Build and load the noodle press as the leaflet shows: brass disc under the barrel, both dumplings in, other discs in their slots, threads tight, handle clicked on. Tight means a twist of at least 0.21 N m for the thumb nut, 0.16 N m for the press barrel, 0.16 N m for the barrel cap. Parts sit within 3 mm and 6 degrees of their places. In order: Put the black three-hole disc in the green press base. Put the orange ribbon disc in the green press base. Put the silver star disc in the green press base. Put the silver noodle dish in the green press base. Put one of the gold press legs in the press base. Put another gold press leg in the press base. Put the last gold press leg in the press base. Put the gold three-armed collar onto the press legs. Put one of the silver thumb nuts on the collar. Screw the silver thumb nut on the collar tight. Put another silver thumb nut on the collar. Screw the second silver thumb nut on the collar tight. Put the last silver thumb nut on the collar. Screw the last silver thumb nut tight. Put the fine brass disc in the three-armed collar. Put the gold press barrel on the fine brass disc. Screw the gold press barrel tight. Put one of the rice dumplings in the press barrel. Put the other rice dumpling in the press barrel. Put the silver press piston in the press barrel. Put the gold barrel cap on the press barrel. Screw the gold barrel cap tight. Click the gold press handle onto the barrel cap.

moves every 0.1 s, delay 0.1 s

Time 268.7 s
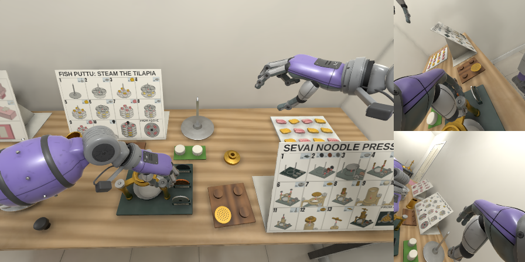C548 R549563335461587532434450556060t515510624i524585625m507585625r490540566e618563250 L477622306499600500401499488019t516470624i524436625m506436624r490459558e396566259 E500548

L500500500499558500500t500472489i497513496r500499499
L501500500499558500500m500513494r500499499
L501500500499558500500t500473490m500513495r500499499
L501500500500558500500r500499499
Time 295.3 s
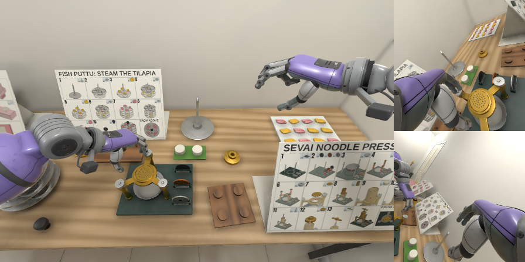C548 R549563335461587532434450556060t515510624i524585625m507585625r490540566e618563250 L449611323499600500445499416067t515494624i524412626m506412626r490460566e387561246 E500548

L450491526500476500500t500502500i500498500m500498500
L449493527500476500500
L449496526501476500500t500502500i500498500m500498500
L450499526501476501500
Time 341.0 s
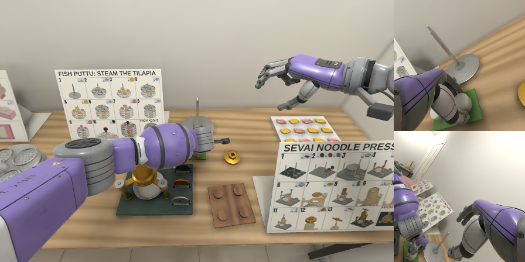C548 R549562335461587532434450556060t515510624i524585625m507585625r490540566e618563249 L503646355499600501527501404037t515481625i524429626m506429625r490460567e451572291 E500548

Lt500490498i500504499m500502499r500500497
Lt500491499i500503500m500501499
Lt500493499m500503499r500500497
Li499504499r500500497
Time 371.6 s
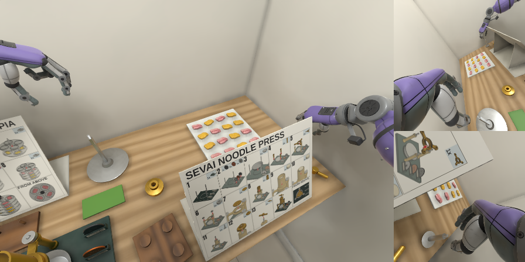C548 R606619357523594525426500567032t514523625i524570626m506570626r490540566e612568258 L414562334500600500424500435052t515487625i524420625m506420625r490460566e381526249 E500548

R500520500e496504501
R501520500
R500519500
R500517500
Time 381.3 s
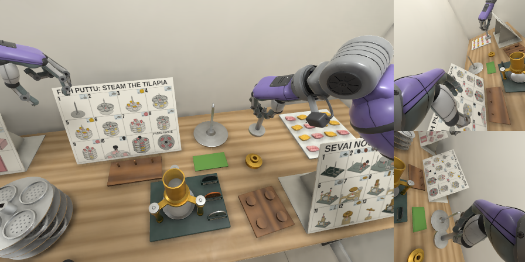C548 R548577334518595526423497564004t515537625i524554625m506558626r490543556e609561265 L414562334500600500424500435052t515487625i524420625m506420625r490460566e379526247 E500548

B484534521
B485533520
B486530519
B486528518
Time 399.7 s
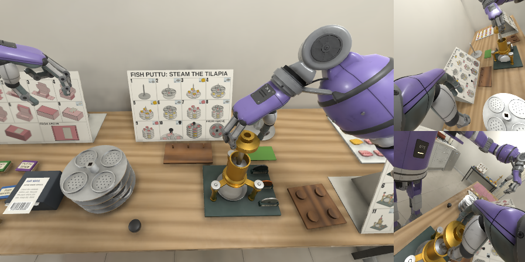C548 R533580314500600501404500473059t515509624i524583625m506583625r490543556e601564277 L414562334500600500424500435052t515487625i524420625m506420625r490460566e381526249 E500548

R501504499504500500500
R501505499505500501500t500518498
R500505499505500501500
R500505499505500501500
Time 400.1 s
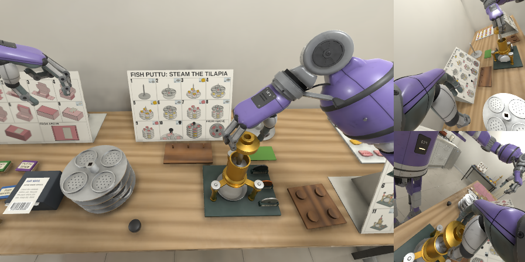C548 R533582314499600507404501473059t515509624i524583625m506584625r490543556e603565274 L414562334500600500424500435052t515487625i524420625m506420625r490460566e381526249 E500548

R501505500504500501500
R501506499504500501500
R500505499504500501500
R500505499504500501500
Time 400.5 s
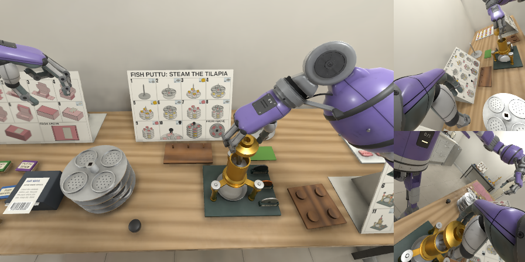C548 R534584314498599512404501473059t515509624i524583625m506584625r490543556e604566272 L414562334500600500424500435052t515487625i524420625m506420625r490460566e381526249 E500548

R501505499504500501500
R501505498503500501500
R500505498
R500504500501500500500
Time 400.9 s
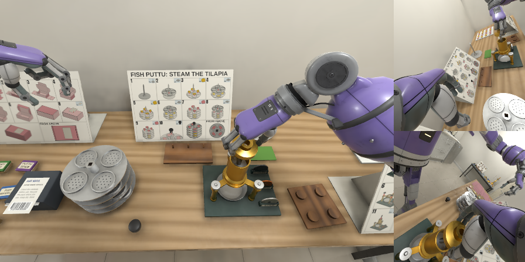C548 R534586314496598517404501474059t515509624i524583625m506584625r490543556e606567268 L414562334500600500424500435052t515487625i524420625m506420625r490460566e381526249 E500548

hold
R500501501
hold
R499499501
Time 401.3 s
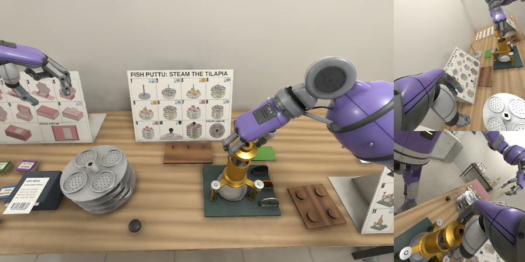C548 R534588314496598518404501474059t515509624i524583625m506584625r490543556e606567268 L414562334500600500424500435052t515487625i524420625m506420625r490460566e381526249 E500548

R499499502
hold
R500500501498500499500
R500501501496500499500
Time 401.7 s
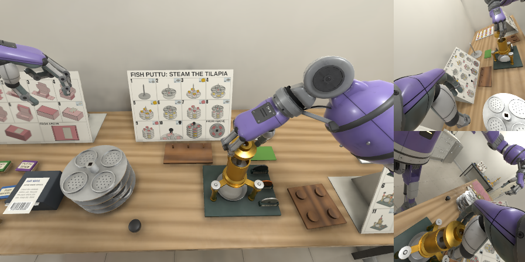C548 R534588315496598518404501474059t515509624i524583625m506584625r490543556e605567269 L414562334500600500424500435052t515487625i524420625m506420625r490460566e381526249 E500548

R500503501494500498500
R500504501493500498500
R500504500493500498500
R500505500494500498500
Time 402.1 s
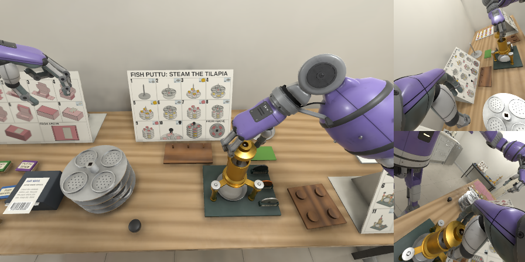C548 R534589315499599511404501473059t515509624i524583625m506584625r490543556e603567271 L414562334500600500424500435052t515487625i524420625m506420625r490460566e381526249 E500548

R500505500
R500505500499500500500
R500505499
R500505499
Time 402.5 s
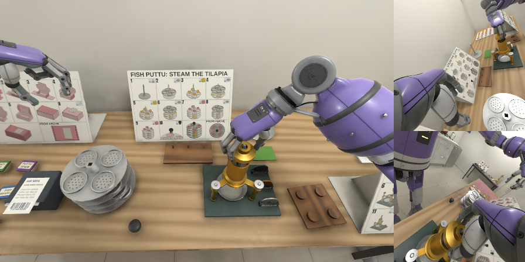C548 R534592315500600505404501473059t515509624i524583625m506584625r490543556e602568272 L414562334500600500424500435052t515487625i524420625m506420625r490460566e381526249 E500548

R500505500
R500505500
R500505500
R500505500
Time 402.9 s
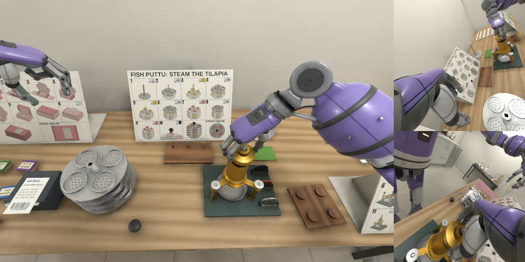C548 R534594315500600505404501473059t515509624i524583625m506584625r490543556e602569271 L414562334500600500424500435052t515487625i524420625m506420625r490460566e381526249 E500548

R500505500
R500505500
R500505500
R500505500
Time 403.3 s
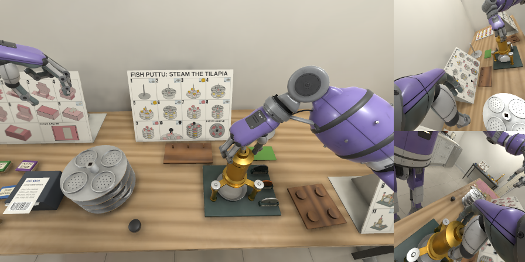C548 R534597315500600505404501473059t515509624i524583625m506584625r490543556e602570270 L414562334500600500424500435052t515487625i524420625m506420625r490460566e381526249 E500548

R500505499
R500505499
R500504500
hold
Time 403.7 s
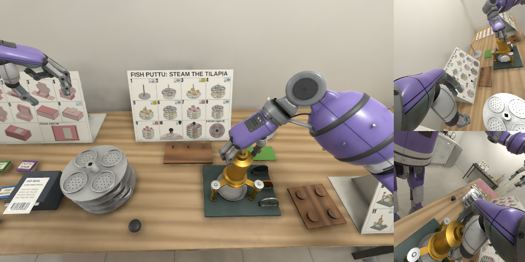C548 R534599314500600505404501473059t514509624i524583625m506584625r490543556e602571269 L414562334500600500424500435052t515487625i524420625m506420625r490460566e381526249 E500548

hold
R500499500
hold
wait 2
R500501500500520501500t502521498i499489500m500489498
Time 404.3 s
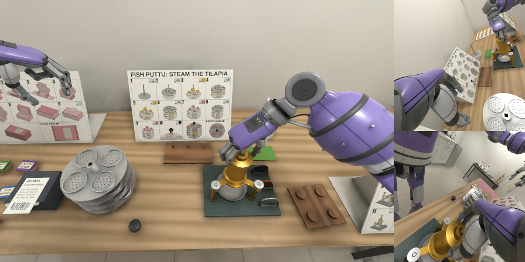C548 R534599314500600505404501473059t514509624i524583625m506584625r490543556e602571269 L414562334500600500424500435052t515487625i524420625m506420625r490460566e381526249 E500548

R500502501500540502500t502527496i498486499m500486497
R501502500500550502500t502528496
R501502500500550502500
R501502500500550503500e505511474
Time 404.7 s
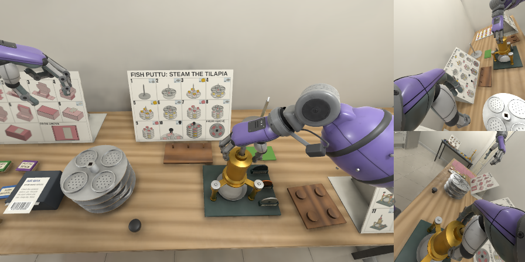C548 R534599315501600505404500527058t515510624i524583625m506584625r490543556e607572262 L414562334500600500424500435052t515487625i524420625m506420625r490460566e381526250 E500548

R501502500501550503500
R501502500501550503500
R501501500501551503500
R501501500501551503500
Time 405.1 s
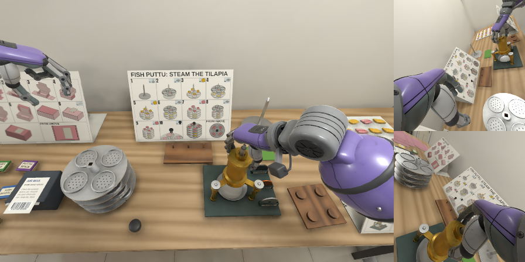C548 R534599315500600504445497583059t515510624i524584626m506584625r490543556e606578254 L414562334500600500424500435052t515487625i524420625m506420625r490460566e381526249 E500548

R501501500501548502500
R501501500501530501500
R501501499501513500500
hold
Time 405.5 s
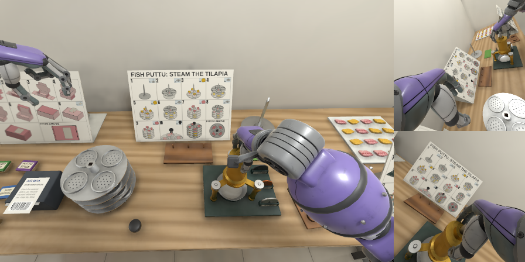C548 R534599315500600504497496600059t515510624i524584626m506584625r490543556e593588255 L414562334500600500424500435052t515487625i524420625m506420625r490460566e381526249 E500548

hold
R500499500500500500500
hold
hold
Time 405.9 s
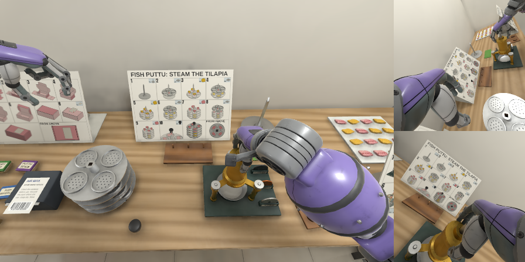C548 R533599315500600503498497600059t515510624i524584626m506584625r490543556e591589256 L414562334500600500424500435052t515487625i524420625m506420625r490460566e381526249 E500548

hold
R500499500500500500500
hold
hold
hold
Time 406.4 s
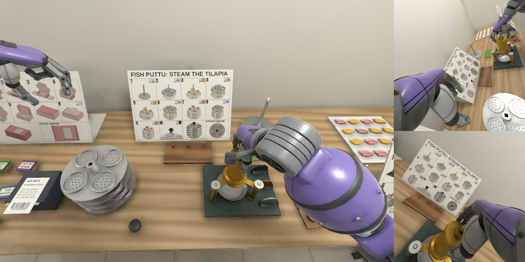C548 R533599315500600503498497600059t515510624i524584626m506584625r490543556e591589257 L414562334500600500424500435052t515487625i524420625m506420625r490460566e381526249 E500548

Rt500526496
R501502499502499500500t500512499i499493500m500493499
R501503499502498500500t501500500i500501500m500500501
R501505500499498500500t500499500m500501500
R500507501496495500500t499499500i500501500m500501500
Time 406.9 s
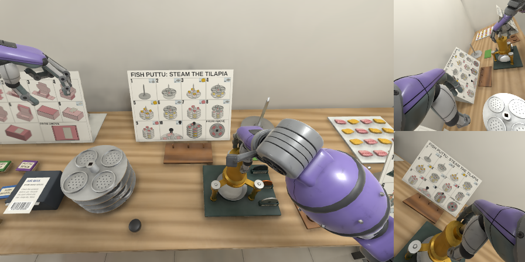C548 R533599315500600504496496600062t516508624i524585626m506585626r490543556e592589256 L414562334500600500424500435052t515487625i524420625m506420625r490460566e381526249 E500548

R499505501497476499500t499498500i500501500m500502499
R500502501499455499500t500497500i500503500m500503500
R501500500499444500500t500494500i500505500m500506500r500499504
R501499500499442501500t500496500m500504500r500499505
